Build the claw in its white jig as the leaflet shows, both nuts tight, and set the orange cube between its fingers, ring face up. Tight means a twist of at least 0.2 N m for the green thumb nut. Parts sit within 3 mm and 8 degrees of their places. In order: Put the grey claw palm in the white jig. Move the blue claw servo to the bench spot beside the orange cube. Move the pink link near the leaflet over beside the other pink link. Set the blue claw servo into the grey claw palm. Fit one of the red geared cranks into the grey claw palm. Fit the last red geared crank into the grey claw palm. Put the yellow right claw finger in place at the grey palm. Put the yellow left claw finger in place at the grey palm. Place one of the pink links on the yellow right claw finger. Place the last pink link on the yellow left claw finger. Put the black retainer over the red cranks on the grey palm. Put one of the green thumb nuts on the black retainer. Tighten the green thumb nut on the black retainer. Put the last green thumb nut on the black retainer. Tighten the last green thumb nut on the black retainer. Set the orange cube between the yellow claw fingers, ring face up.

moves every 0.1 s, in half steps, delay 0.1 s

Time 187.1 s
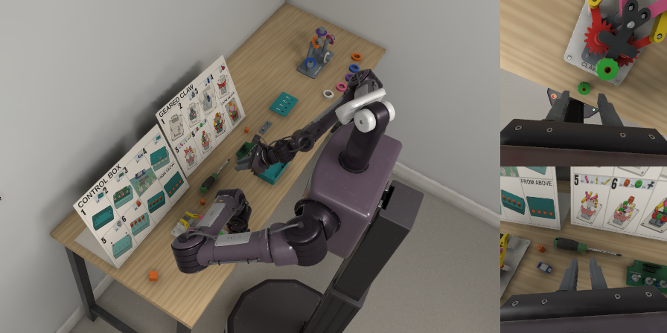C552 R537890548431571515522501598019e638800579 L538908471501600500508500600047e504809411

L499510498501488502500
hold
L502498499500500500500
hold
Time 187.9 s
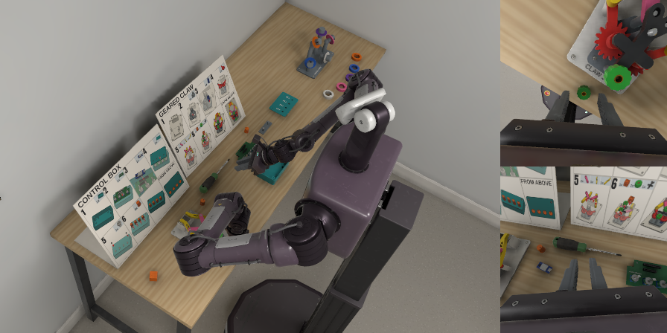C552 R537890548431571515522501598019e638800579 L538912471500600500502500600047e506812411

L502520499
L502516499
L500512497
L500506497
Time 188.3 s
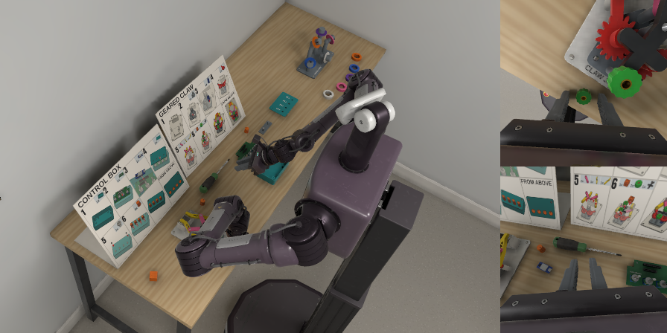C552 R537890548431571515522501598019e638800579 L538916471500600500502500600047e506813412

hold
hold
L502500499500500500460
L502500499500500500460
L500498497500500500460
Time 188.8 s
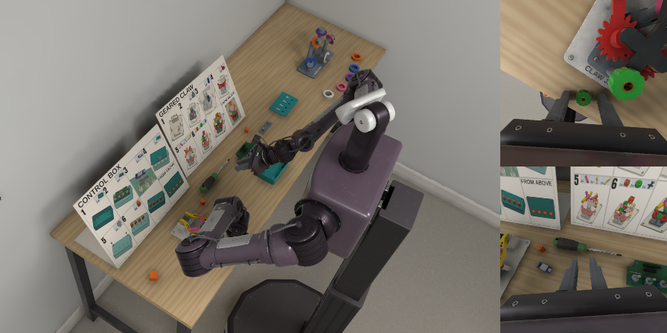C552 R537890548431571515522501598019e638800579 L538916471500600500502500600047e507813412

L500498497
L500500497501500502460
L500500497500500500470
L502500496500500500500
